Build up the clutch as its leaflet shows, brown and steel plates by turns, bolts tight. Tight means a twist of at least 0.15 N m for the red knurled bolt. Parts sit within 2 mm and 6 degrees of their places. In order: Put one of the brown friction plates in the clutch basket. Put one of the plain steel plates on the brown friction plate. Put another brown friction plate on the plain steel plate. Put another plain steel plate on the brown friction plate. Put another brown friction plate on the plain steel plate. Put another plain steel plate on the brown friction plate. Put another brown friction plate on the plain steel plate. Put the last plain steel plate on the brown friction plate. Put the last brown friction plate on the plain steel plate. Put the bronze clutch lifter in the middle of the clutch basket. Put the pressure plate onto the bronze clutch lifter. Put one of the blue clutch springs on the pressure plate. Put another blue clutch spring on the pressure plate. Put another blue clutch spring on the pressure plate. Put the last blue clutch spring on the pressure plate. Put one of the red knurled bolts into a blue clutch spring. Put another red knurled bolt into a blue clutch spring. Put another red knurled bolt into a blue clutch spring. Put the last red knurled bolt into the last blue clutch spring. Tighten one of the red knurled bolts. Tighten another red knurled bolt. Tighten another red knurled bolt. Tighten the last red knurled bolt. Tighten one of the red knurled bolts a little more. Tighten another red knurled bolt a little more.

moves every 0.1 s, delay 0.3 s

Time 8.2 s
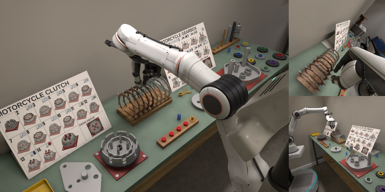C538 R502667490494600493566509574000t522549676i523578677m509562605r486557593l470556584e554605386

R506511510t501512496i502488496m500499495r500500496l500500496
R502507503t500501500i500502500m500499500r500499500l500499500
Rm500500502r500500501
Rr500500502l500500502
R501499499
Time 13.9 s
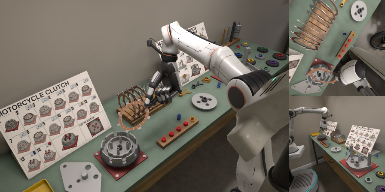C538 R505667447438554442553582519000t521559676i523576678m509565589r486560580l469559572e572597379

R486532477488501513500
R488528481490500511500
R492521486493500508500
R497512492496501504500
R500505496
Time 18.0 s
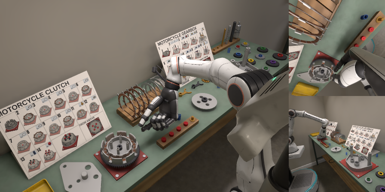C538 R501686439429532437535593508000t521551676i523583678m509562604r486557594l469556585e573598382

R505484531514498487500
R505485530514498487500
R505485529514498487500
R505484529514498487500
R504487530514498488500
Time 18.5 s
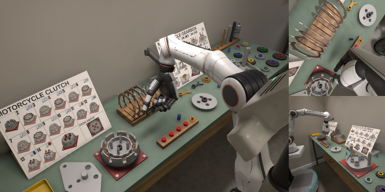C538 R505680459445565447556576533000t521551676i523583678m509562605r486557594l469556585e569600385

R503491530514498488500
R501492529514498487500
R500492529514498487500
R499493531514497487500
R498495533515498487500
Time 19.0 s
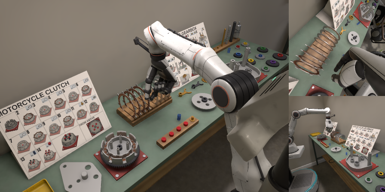C538 R508675477465587465570549552000t521551676i523583678m509562605r486557594l469556585e562603389

R497497533515498487500
R496498532514498487500
R496500532514498487500
R496503530515497488500
R497506526513497489500
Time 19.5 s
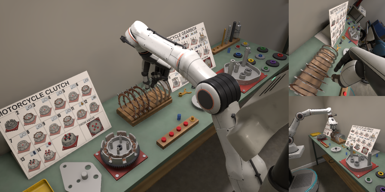C538 R509673496490599487576516563001t521551676i523583678m509562605r486557594l469556585e553610395

R498509520510498491500
R499513512507500495500
R500516505503500499500
R501516500
R501514500
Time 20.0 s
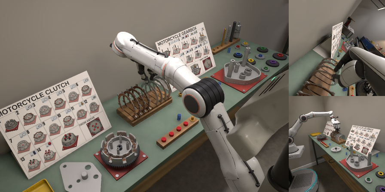C538 R508677510508599506574490567001t521551676i523583678m509562605r486557594l469556585e546617398

R501508499
R501503499
hold
hold
Rt500502500i500497500
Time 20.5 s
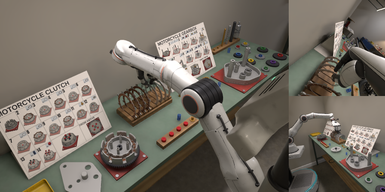C538 R508683510508599507574490567001t521551676i523583678m509562605r486557594l469556585e546617399

Rt500505500i500494500
Ri500494500
Rt500504500i501494500
Rt500504500
Rt500500499
R501498499t501511496i502486495m500500498r500500498l501500498
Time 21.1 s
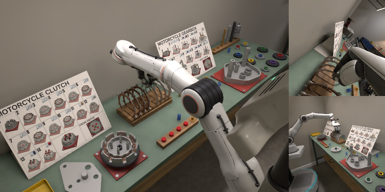C538 R508683510508599507574490567000t521555677i523577679m509562605r486557594l469556585e546617399

R501491499500504501500t502523491i504475489m500499495r500500496l501500496
R501481499499509502500t504532487i506469485r500500496
R503471499499512503500m500500495r500500496l501501496
R505463498499513503500m500500495r500500496l501501496
R510457491499508502500m500500496r500501496
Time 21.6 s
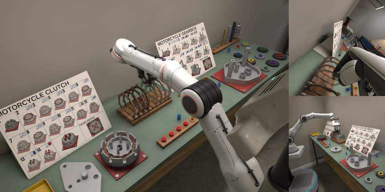C538 R508680510507600506578491562000t521557676i524573678m509561601r486557590l470556581e545619400

R515454483498503502500m500500496r500501496l500501497
R520455475497501503500m500500496r500501496l500501497
R523461470495501506500m500500496r500501496l500501497
R523471465492502510500m500501496r500501497l500501497
R521479461490503513500
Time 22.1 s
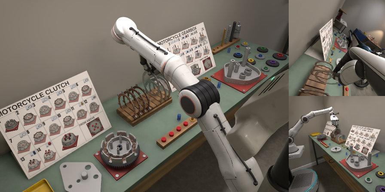C538 R512660505503600504585496552000t521557676i524573678m509562595r486558584l470558576e545620401

R515487460489503515500m500502498r499502498
R510493462488502515500
R504501465488502515500
R498509468488503515500
R494517470488503515500
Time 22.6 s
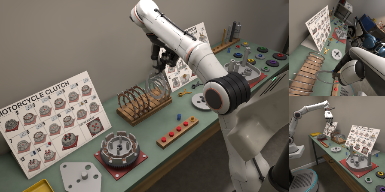C538 R519649483478597487585526546000t521557676i524573678m509564589r486560580l469559573e562602386

R491524471488503516500
R487526471489503516500
R485526471489503515500
R485526470489503515500
R486526471489503516500
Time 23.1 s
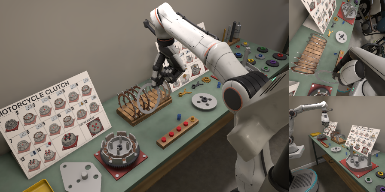C538 R514657467453584472576555535000t521557676i524573678m509564589r485560580l469559573e569598379

R486525471489503516500
R486526472489503516500t506531487r500502499
R486527473490503515500
R486528473490503515500
R485529473489503516500
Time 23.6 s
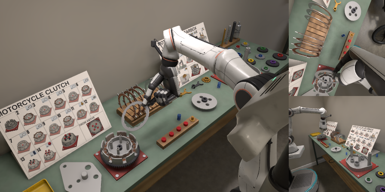C538 R502672450428556459555582515000t521557676i524573678m509564589r486560580l469559573e575595372

R486528474490503515500
R488524477492503512500
R490518481494502509500
R494510488496501506500
R497504494498501503500
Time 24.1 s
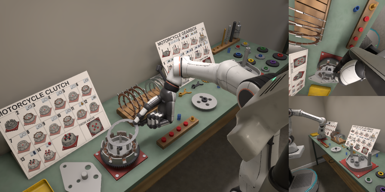C538 R493685436415527455531595497000t521557676i524573678m509564589r486561579l469559573e576594372

hold
R501500499
hold
hold
R499505499502498499500
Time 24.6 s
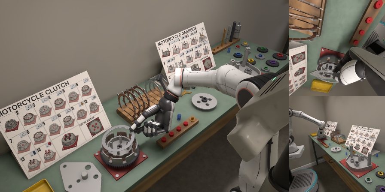C538 R491687432413520456526596493000t521557676i524573678m509564589r486561579l469559573e575595373

R498511499504497498500
R499512499503497499500
R501509499502499499500
R502505499
R502502499
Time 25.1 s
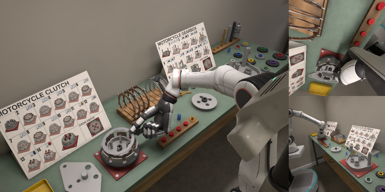C538 R490691432415523453528596498000t521557676i524573678m509564589r486561579l469559573e574595374

Rt507531486i506471486
hold
hold
Rt503516494i503485494
R501500499t500499500i500499500
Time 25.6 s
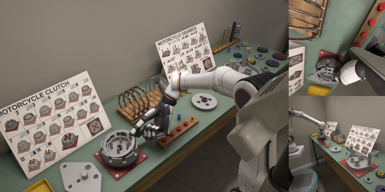C538 R490693432415525454529596498000t521557676i524573678m509564589r486561579l469559573e574595374

R500500499t500499500i500501500
R500499499t500498500
R501497500t500498500i500501499
R503496501i500502500
R510496504t501496500i499507499m500497504r500497504l500499502
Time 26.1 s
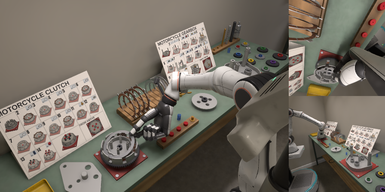C538 R490694432415525454529596498000t521555676i523576679m509564589r486561579l469559573e574595374

R517493508i499508500m500499505r500496505l501497508
R517482513502499498500i499506500m500499510r500497509l500499506
R512471515504498495500i499502501r500499507l500499503
R503470516508497491500i500499500m500500504r500499505l501500502
R497477517511496488500t500500501m499500503r500500503l501500502
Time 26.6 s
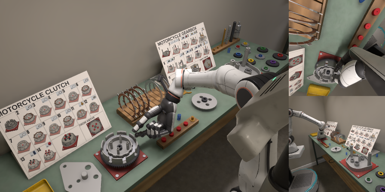C538 R495691435415525454529596498000t521551676i523583678m509562594r486558584l469557578e575595374

R493482517512495486500i500499500m499500503r500500503l501500502
R492483517511495486500m500500503r500500503l500500502
R492484517511496486500m500500503r500500502l500500502
R493484516512496486500l500500502
R492485516513495486500m500500502l501499502
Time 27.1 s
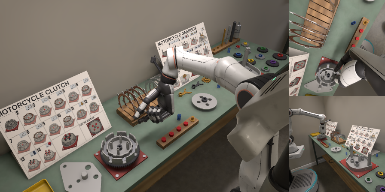C538 R496679445427552456550585519001t521550677i522583678m509562603r486557593l469556582e574595372

R491487516512495486500
R491488516512496486500
R491489516512496486500
R490490516512496487500
R490492517512496486500
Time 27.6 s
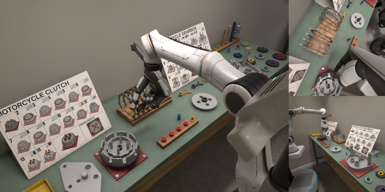C538 R493674454446576464566565538000t521551677i522583678m509562606r486557594l470556584e568596375

R490494518512495486500
R490496518512495486500
R490498517512496486500
R489499517512496486500
R490500517512496486500
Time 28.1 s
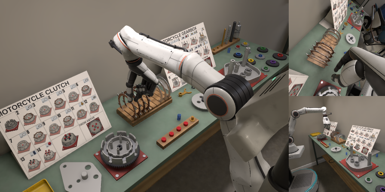C538 R489670466475595481576532556000t521551677i522583678m509562606r486557594l470556584e555602381

R490502516512496487500
R490504515511496487500
R491506513510496488500
R495512508507497493500
R500517503
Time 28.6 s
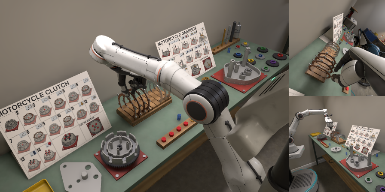C538 R485671477501600501576499565000t521551677i522583678m509562606r486557594l470556584e542610385

R502518500501500500500
R501515499
R500509499
R501504499
hold
